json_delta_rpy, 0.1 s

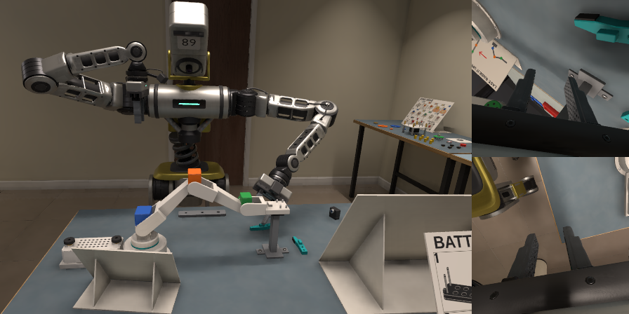R 208 -161 327, 0 0 -100, 100 -6 0, 35. L 425 205 73, 55 -56 -62, 25 82 -52, 41. Base. Camera 1268 3 513, -95 14 -28, 14 99 4

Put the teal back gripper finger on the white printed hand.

{"left": {"position": {"x": 7.5, "y": 25.0, "z": -1.2}, "rotation": {"roll": 6.6, "pitch": -1.1, "yaw": 2.9}}}
